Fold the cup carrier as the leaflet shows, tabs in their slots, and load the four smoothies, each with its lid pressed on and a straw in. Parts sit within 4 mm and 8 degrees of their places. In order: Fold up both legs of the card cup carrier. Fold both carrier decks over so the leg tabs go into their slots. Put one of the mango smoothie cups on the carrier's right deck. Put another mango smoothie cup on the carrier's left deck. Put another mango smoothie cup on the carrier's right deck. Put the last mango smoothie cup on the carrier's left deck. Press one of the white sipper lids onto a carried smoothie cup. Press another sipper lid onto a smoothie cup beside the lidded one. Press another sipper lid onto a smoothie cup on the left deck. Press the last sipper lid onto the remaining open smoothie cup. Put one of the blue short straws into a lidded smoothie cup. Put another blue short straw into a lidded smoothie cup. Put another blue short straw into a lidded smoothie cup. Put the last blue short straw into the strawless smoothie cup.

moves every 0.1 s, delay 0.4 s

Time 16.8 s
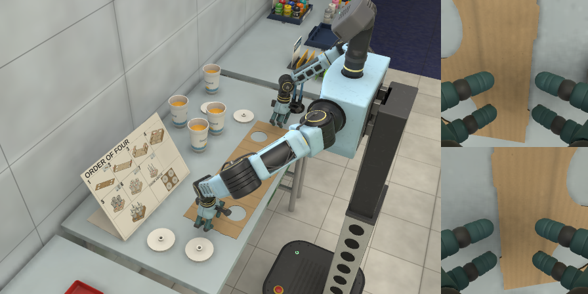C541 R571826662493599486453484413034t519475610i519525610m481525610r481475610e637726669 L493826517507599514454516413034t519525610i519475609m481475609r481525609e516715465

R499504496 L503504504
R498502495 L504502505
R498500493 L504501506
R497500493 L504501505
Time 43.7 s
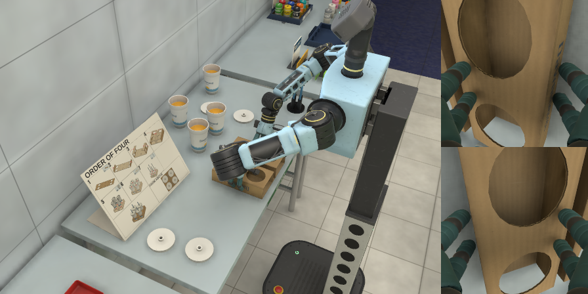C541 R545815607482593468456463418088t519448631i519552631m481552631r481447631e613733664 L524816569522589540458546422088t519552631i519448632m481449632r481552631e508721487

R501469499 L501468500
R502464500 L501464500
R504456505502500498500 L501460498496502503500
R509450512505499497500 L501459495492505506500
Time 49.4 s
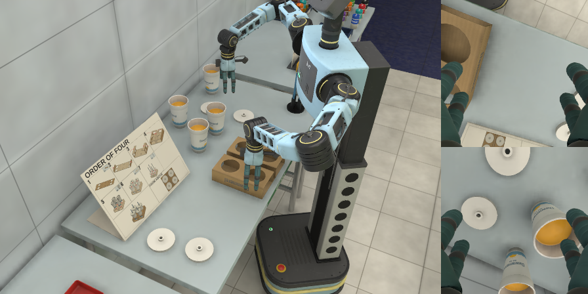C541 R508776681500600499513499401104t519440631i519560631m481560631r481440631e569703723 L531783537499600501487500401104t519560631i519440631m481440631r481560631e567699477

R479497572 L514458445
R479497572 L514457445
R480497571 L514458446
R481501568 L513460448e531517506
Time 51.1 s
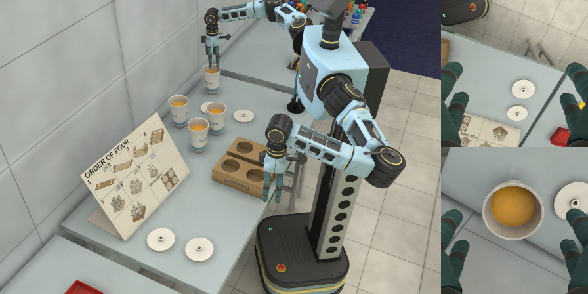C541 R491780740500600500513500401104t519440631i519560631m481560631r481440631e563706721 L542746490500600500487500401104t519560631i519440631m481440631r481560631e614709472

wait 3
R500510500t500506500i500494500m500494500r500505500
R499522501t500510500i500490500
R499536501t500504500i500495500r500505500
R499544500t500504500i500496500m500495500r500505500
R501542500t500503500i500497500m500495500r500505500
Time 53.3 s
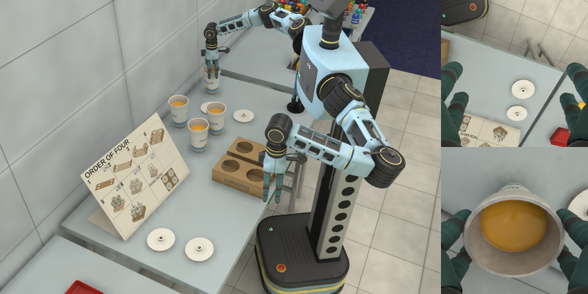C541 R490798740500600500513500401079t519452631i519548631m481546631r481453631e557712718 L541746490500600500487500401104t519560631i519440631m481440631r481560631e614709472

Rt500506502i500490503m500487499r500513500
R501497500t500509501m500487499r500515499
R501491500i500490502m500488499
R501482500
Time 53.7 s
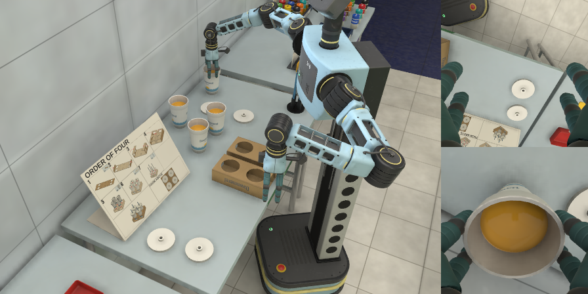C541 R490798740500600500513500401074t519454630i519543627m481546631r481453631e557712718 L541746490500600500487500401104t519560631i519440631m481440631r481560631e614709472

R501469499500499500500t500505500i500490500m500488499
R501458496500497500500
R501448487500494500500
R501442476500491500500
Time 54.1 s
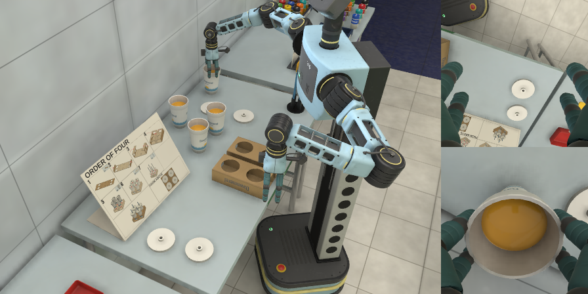C541 R490797740500600500513500401069t519457631i519542631m481543630r481457630e557712718 L541746490500600500487500401104t519560631i519440631m481440631r481560631e614709472

R500445461500489500500
R500453448500489500500
R499463437499489500500
R499470431499489500500
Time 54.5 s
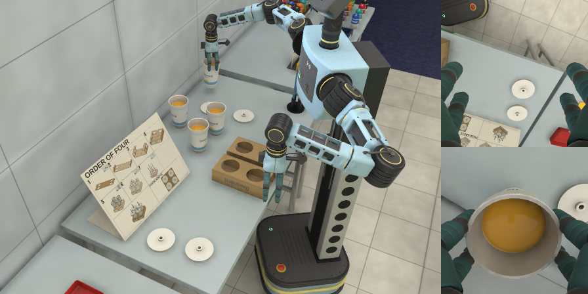C541 R490785738500600500517500401068t519457631i519541631m481542630r481457630e560708720 L541746490500600500487500401104t519560631i519440631m481440631r481560631e614709472

R499474427499489500500
R500476426499489499500
R500477426499490499500
R500477426499490499500e478502494
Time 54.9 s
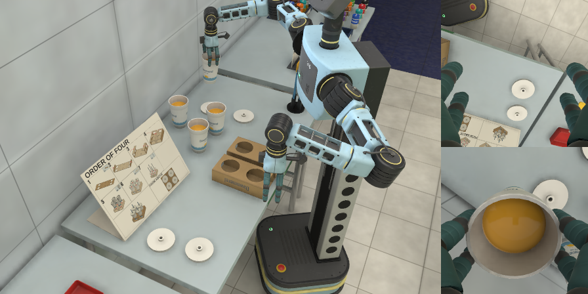C541 R489771723499600501528501404068t519457631i519541631m481542630r481457630e565704722 L541746490500600500487500401104t519560631i519440631m481440631r481560631e614709472

R502478426499489500500e476502492
R504479426499489500500e473501490
R508482426499489500500
R512484427500489500500
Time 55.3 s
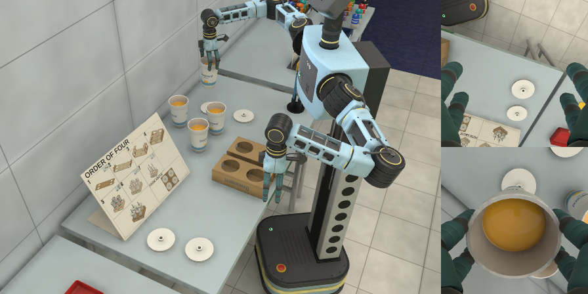C541 R488764701500600501539501408068t519457631i519541631m481542630r481457630e563704721 L541746490500600500487500401104t519560631i519440631m481440631r481560631e614709472

R518487427500488500500
R523490428499488500500
R529494430499488499500
R534497432499488499500
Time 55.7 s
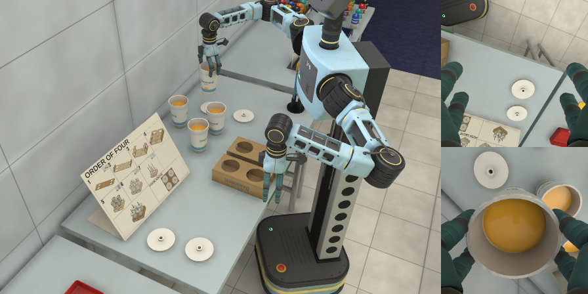C541 R489758678499600500549500413068t519457631i519541631m481542630r481457630e556705718 L541746490500600500487500401104t519560631i519440631m481440631r481560631e614710472

R540501435499488499500
R544504438499488500500e473505478
R549507442499488500500
R552510446499489500500
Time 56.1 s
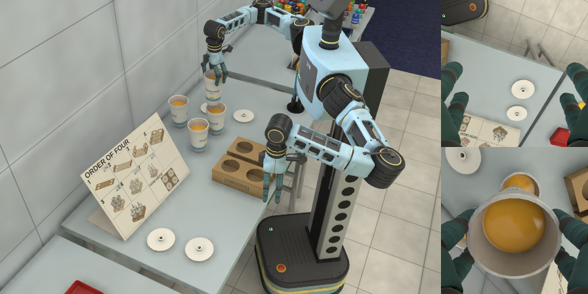C541 R495756656499600501560501420068t519457631i519541631m481542630r481457630e547706714 L541746490500600500487500401104t519560631i519440631m481440631r481560631e614710472

R555512449499489499500
R557514451499489499500
R558515452499489499500
R558515453499489499500
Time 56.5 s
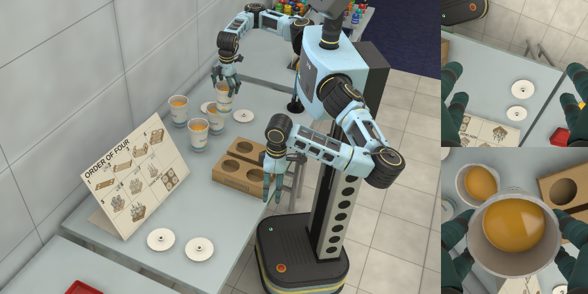C541 R508757636499600501569501428068t519457631i519541631m481542630r481457630e538708707 L541746490500600500487500401104t519560631i519440631m481440631r481560631e614710472

R558515453499490499500
R558516454499490499500
R556516455499490499500e477519439
R553516459499490499500e482517440
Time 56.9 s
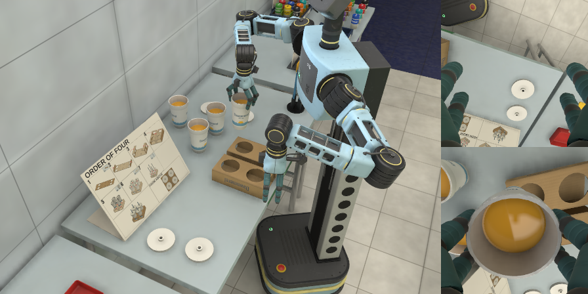C541 R525762621499600501577501436068t519457631i519541631m481542630r481457630e530712698 L542746490500600500487500401104t519560631i519440631m481440631r481560631e614709472

R544520466499491499500e489516449
R533524475499492499500
R521525485499494499500
R512522493499495500500
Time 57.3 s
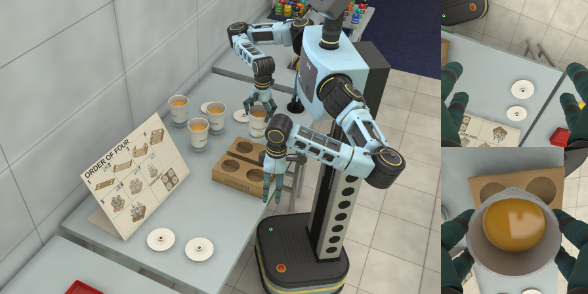C541 R542767606499600501584501445068t519457631i519541631m481542630r481457630e521718681 L542746490500600500487500401104t519560631i519440631m481440631r481560631e614709472

R506514498
R503507501499498500500
hold
R501500501
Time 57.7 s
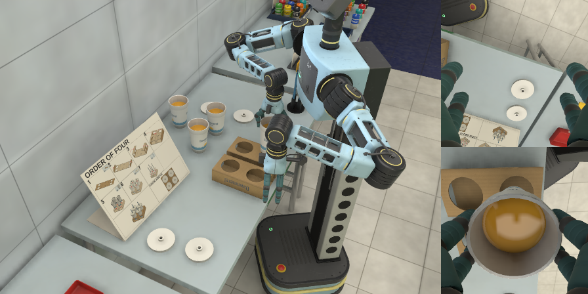C541 R552775598500600501588500452068t519457631i519541631m481542630r481457630e518723667 L542746490500600500487500401104t519560631i519440631m481440631r481560631e614709472

hold
hold
hold
hold
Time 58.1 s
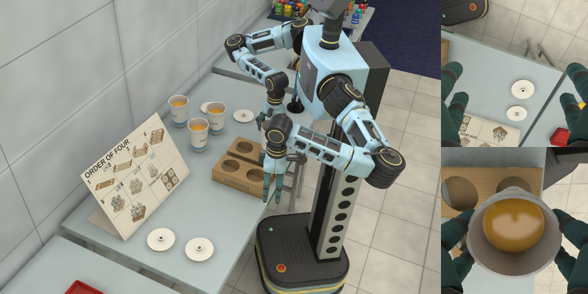C541 R553778597500600500589500454068t519457631i519541631m481542630r481457630e519725666 L542746490500600500487500401104t519560631i519440631m481440631r481560631e614709472

R501499502
hold
hold
hold
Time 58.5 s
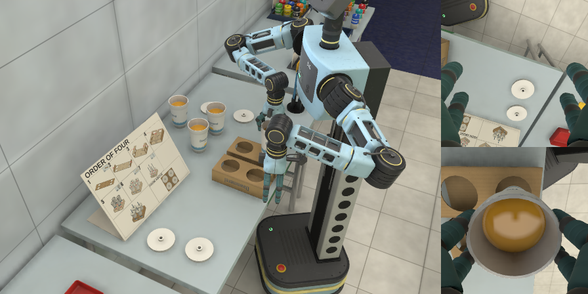C541 R553778597500600500589500454068t519457631i519541631m481542630r481457630e519725666 L542746490500600500487500401104t519560631i519440631m481440631r481560631e614709472

R502502504
R503506505501500499500
R503512505
R502518504
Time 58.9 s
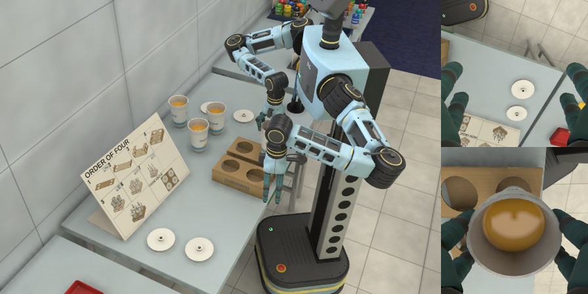C541 R553778598500600500589500454068t519457631i519541631m481542630r481457630e519725666 L542746490500600500487500401104t519560631i519440631m481440631r481560631e614709472

R501524503
R501529502
R501531501
R501531501
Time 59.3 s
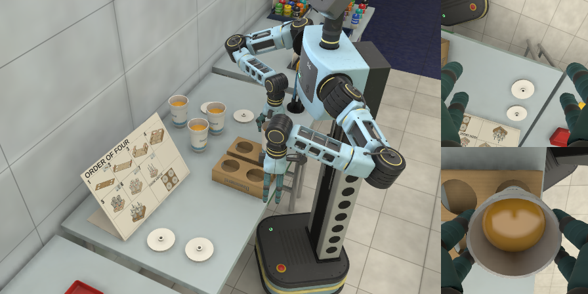C541 R553780599501600501589499454068t519457631i519541631m481542630r481457630e519726667 L542746490500600500487500401104t519560631i519440631m481440631r481560631e614709472

R501527501
R501521500
R501514500
R501508500
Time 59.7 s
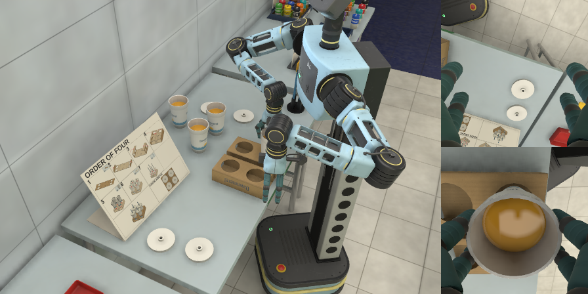C541 R553790599501600501589499454068t519457631i519541631m481542630r481457630e521729668 L542746490500600500487500401104t519560631i519440631m481440631r481560631e614709472

hold
hold
hold
R501500502t500504500i500493500m500492500r500508500
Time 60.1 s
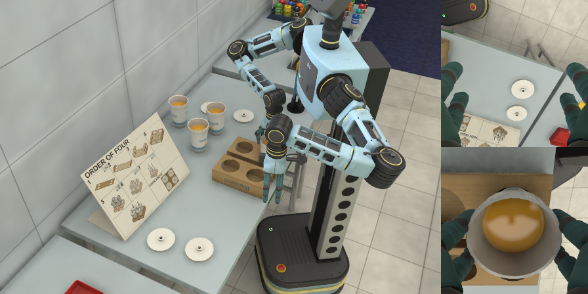C541 R553797599501600501589499454068t519457631i519541631m481542630r481457630e522733668 L542746490500600500487500401104t519560631i519440631m481440631r481560631e614709472

Rt500501500i500498500m500497500r500503500
Rt500499500i500501501m500501501r500499501
Rt500497500i500503501m500503501r500497501
Rt500495500i500505501m500505501r500495501
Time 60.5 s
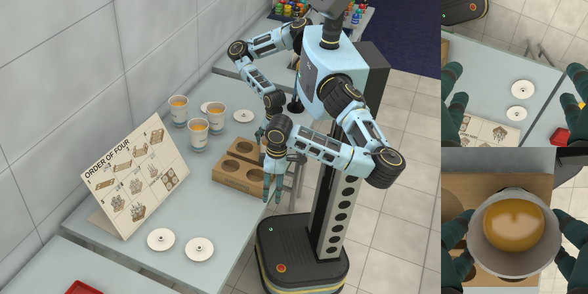C541 R553797598501600501589499454068t519457631i519541631m481542630r481457630e523733668 L542746490500600500487500401104t519560631i519440631m481440631r481560631e614709472

Rt500483500i500517500m500517500r500483500
Rt500485500m500519500
Ri500512499m500516499r500489500
Rt500497499m500505499
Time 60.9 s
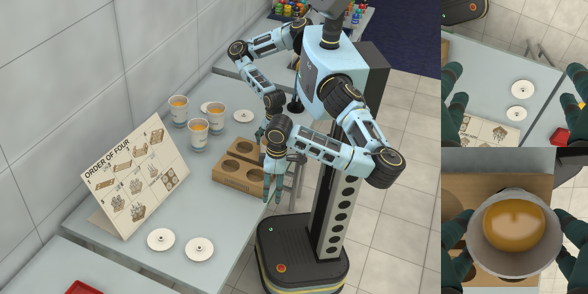C541 R553797599501600501589499454073t519455631i519544632m481545631r481455631e523733668 L542746490500600500487500401104t519560631i519440631m481440631r481560631e614709472

Rm500498500
R501498501
R501488501
R499474502r500501500
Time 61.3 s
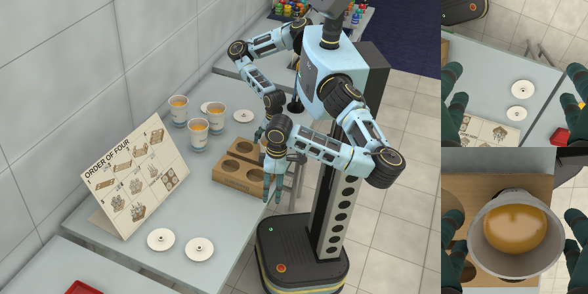C541 R553797599501600501589499454103t519440632i519559632m481563631r481440631e523733668 L542746490500600500487500401104t519560631i519440631m481440631r481560631e614709472

R494459506e492480505
R486451512e491472514
R471459522
R456472533
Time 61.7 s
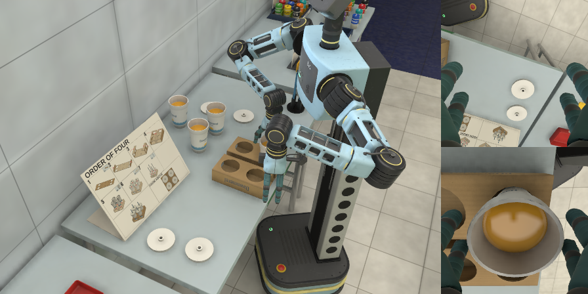C541 R553796599501600501589499454104t519440631i519560631m481561631r481439631e523733668 L542746490500600500487500401104t519560631i519440631m481440631r481560631e614709472

R445484541500500501500
R440491545
R438493545
R438495545
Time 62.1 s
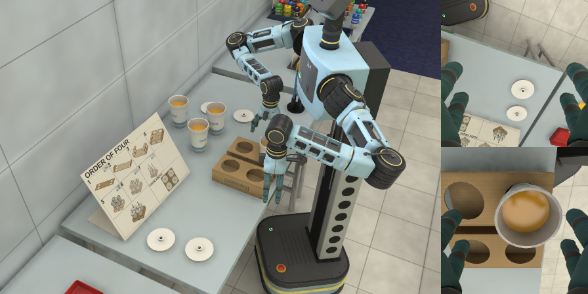C541 R548782602501600500589499454104t519440631i519560631m481561631r481440631e520726672 L542746490500600500487500401104t519560631i519440631m481440631r481560631e614709472

R438495545
R438495546
R437494546
R437495546
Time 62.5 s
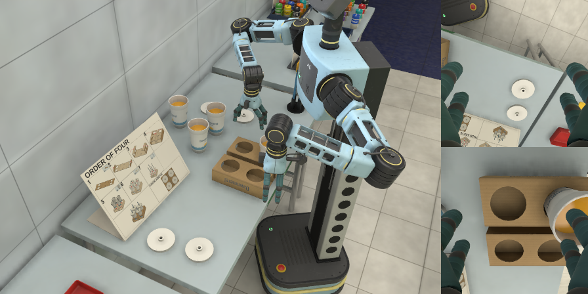C541 R529779616501600500589499454104t519440631i519560631m481561631r481440631e525718690 L542746490500600500487500401104t519560631i519440631m481440631r481560631e614709472

R438495546
R438495545
R438495545e502490504
R438494545e498493499
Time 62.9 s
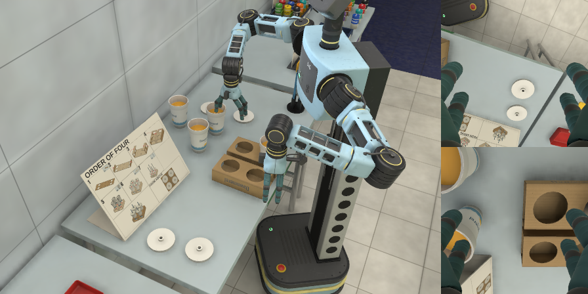C541 R509778629501600500589499454104t519440631i519560631m481561631r481440631e532713701 L542746490500600500487500401104t519560631i519440631m481440631r481560631e614710472

R438494545e494493495
R437495545
R438495545
R438496544
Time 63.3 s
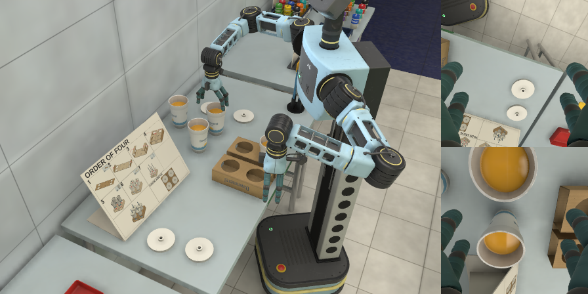C541 R490777643501600500589499454104t519440631i519560631m481561631r481440631e535711704 L542746490500600500487500401104t519560631i519440631m481440631r481560631e614710472

R441498542
R447503538
R461511528
R476518517501500502500
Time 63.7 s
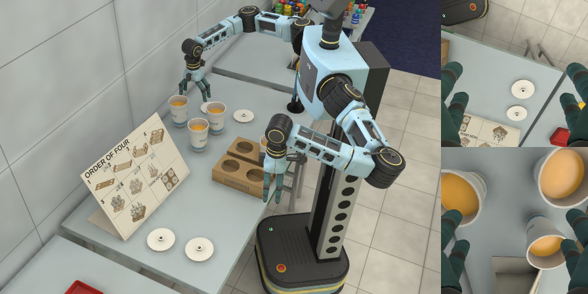C541 R470775657502600500589498454104t519440631i519560631m481561631r481440631e532709702 L542746490500600500487500401104t519560631i519440631m481440631r481560631e614710472

R489516508
hold
R500504501
hold
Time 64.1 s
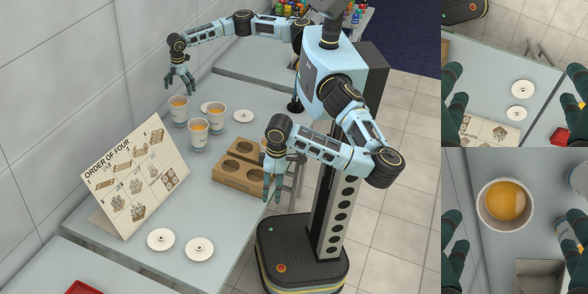C541 R454776669502600499589498454104t519440631i519560631m481561631r481440631e526710694 L541746490500600500487500401104t519560631i519440631m481440631r481560631e614710472

hold
hold
hold
hold
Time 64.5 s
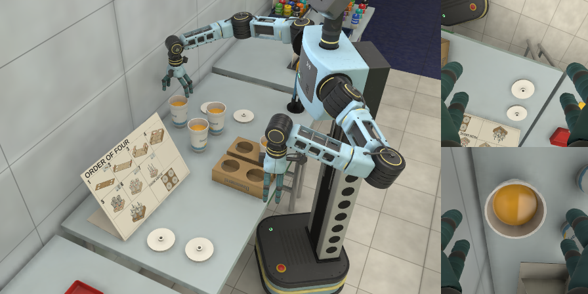C541 R452780670500600500589500454104t519440631i519560631m481561631r481440631e525712691 L542746490500600500487500401104t519560631i519440631m481440631r481560631e614710472

R502500499
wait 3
R502510500t500506500i500495500m500494500r500505500
R502522499m500489500r500510500
R502536499t500505500i500495500m500495500r500505500
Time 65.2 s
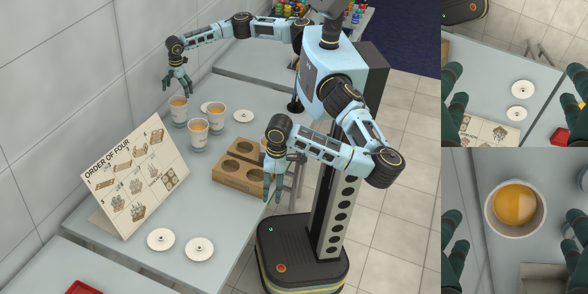C541 R452780670500600500589500454104t519440631i519560631m481561631r481440631e525712691 L542746490500600500487500401104t519560631i519440631m481440631r481560631e614710472

R501543500499500501500t500505500i500496500m500496500r500504500
R501542501t500505500i500495500m500497500r500503500
R501534501t500502500i500498500m500498500r500501500
R501521501t500505501i500492501m500491501r500508501
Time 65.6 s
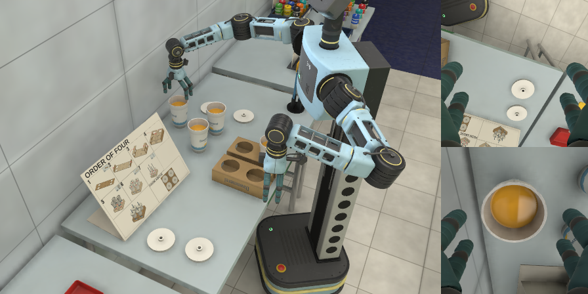C541 R453784669500600500589500454095t519445631i519556631m481554631r481446632e525713691 L542746490500600500487500401104t519560631i519440631m481440631r481560631e614710472

Rt500503500i500498500m500498500r500502500
R502504500t500506501i500493501m500493501r500507501
Rt500498499i500501499m500503499r500498499
Rt500497500
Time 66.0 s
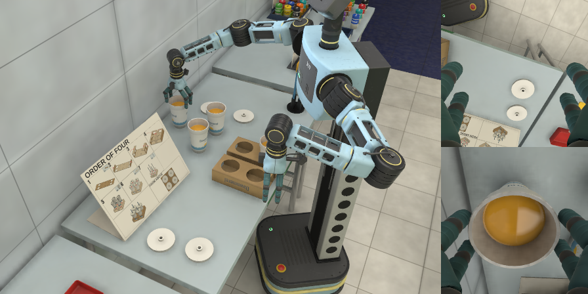C541 R452796670500600499589500454087t519449631i519552631m481551631r481449632e524718688 L541746490500600500487500401104t519560631i519440631m481440631r481560631e614710472

hold
Rt500505500i500496500m500496500r500503500
R501499501t500505500i500495500r500504500
Ri500495499m500495500r500505500
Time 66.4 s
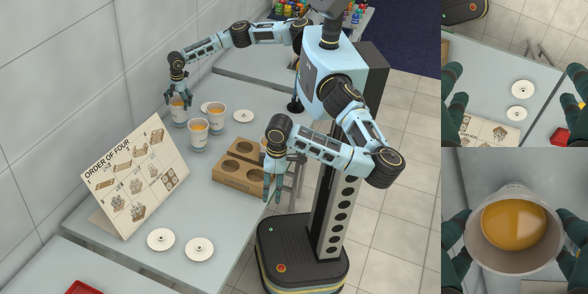C541 R453798669500600499589500454079t519452631i519548632m481547632r481452632e524720687 L542746490500600500487500401104t519560631i519440631m481440631r481560631e614710472

Rt500505495i500495495m500495496r500499500
Rt500499500i500500501m500495494
Rt500502501i500496500m500496499r500502500
Rt500505502i500491501m500493503r500510500
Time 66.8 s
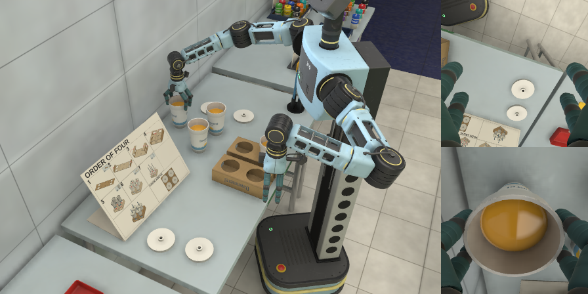C541 R453798669500600499589500454076t519454631i519546631m481546631r481452631e524720687 L542746490500600500487500401104t519560631i519440631m481440631r481560631e614710472

Rt500510501i500486499m500490504r500514500
R501498500
R501491500t500507500m500489501r500511500
R501481500
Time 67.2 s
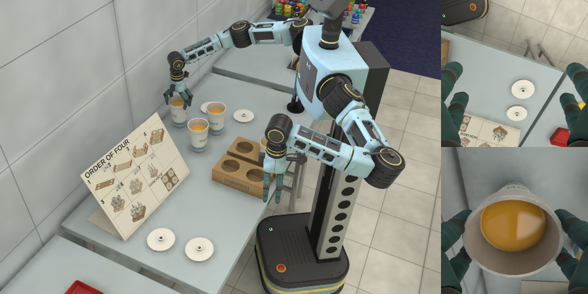C541 R453798670500600499589500454074t519455631i519545630m481544628r481452631e524720687 L542746490500600500487500401104t519560631i519440631m481440631r481560631e614710472

R502468500
R503456499
R507443495
R511435489
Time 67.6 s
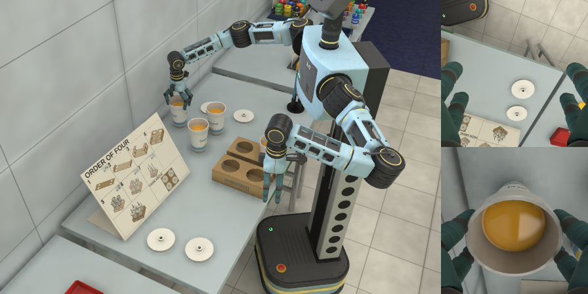C541 R453797669500600499589500454069t519457631i519543630m481542631r481455631e524720687 L541746490500600500487500401104t519560631i519440631m481440631r481560631e614710472

R519433480
R526436472
R534444462
R540453455
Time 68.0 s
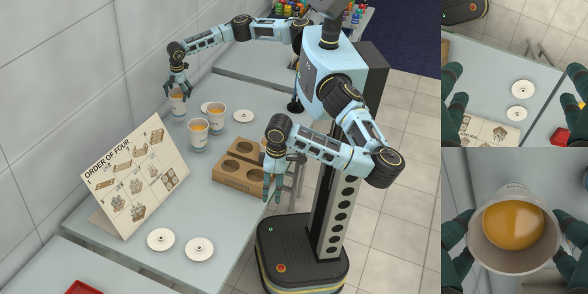C541 R453784669499600499589501454068t519458631i519542630m481541631r481456631e525715691 L541746490500600500487500401104t519560631i519440631m481440631r481560631e614710472

R545462449
R548470446e499488500
R550477444500500498500
R551481443
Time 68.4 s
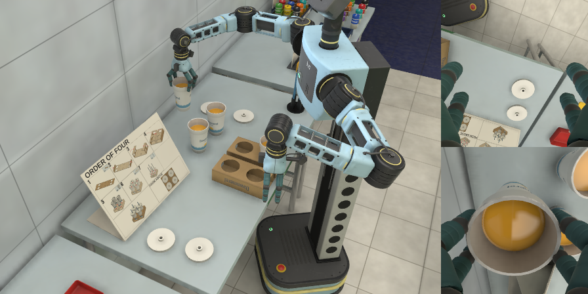C541 R461765660499600500589501454068t519458631i519542630m481541631r481456631e528708697 L541746490500600500487500401104t519560631i519440631m481440631r481560631e614710472

R552486442
R552489441
R553494441
R553497441
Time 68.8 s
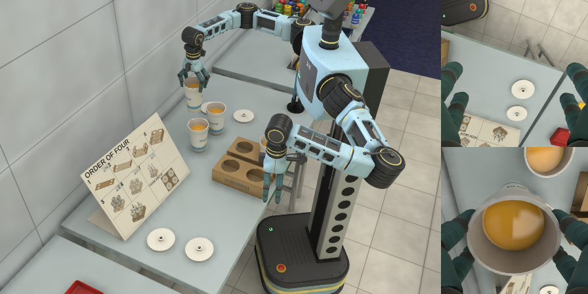C541 R475756643499600500589501454068t519458631i519542630m481541631r481456631e529704698 L542746490500600500487500401104t519560631i519440631m481440631r481560631e614710472

R553502441
R552506441
R552511442
R552514442
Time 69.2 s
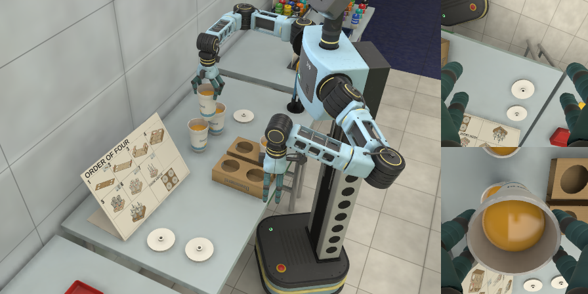C541 R490753625499600500589501454068t519458631i519542630m481541631r481456631e526703694 L541746490500600500487500401104t519560631i519440631m481440631r481560631e614710472

R551518443
R550521444
R550524445e490511443
R549525445
